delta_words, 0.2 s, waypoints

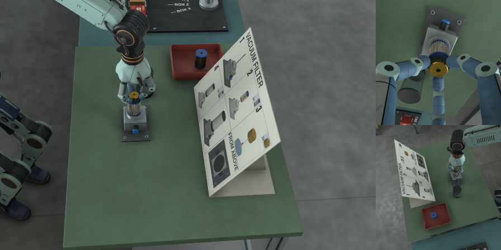R -89 1062 932, 0 100 1, -99 0 11, 28, tips 0 -22 147, 19 11 146, -19 11 146. Camera 1201, 5 79 61, 100 -6 0

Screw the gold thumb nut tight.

R down 1 ccw 46 open 5t500497501i502502501m498502501
